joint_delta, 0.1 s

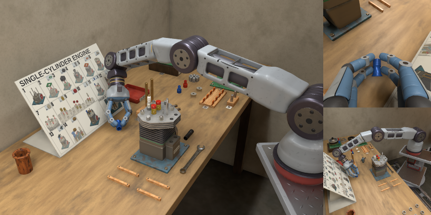R joints 42 76 39 29 95 -59, 863 -349 28, -2 66 -75, 98 17 12, 9, tips 18 -12 146, 18 13 147, -18 16 147, -18 -17 147. Torso joints 399. Base. Camera 755 753 761, -5 -85 -52, -100 6 0

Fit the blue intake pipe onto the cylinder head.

R500501500502499498491t500505500i500495500m500501500 B500500500
